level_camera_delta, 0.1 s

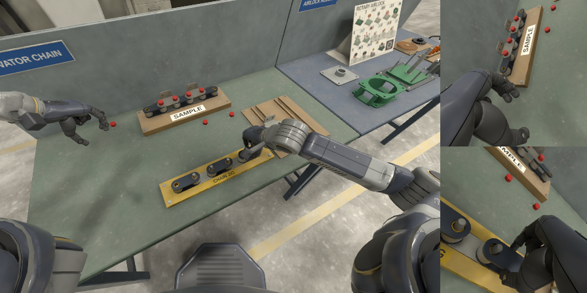R 111 528 361, 5 100 4, -45 -1 89, 20, tips 15 22 124, 15 69 125, 7 45 63, -10 43 56, -22 42 51. L -368 393 327, 0 100 0, -43 0 -90, 49, tips 15 -15 124, 24 -79 126, 6 -79 126, -10 -40 66, -21 -39 60. Base. Head 0 54. Camera 1436, 0 81 58, 100 0 0

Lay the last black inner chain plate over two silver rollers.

R499501500500500500485t500509499i501491498m500500500r500500500l501499500 L500500500500500500501t500500500i500500500m500500500r500500500l500499500
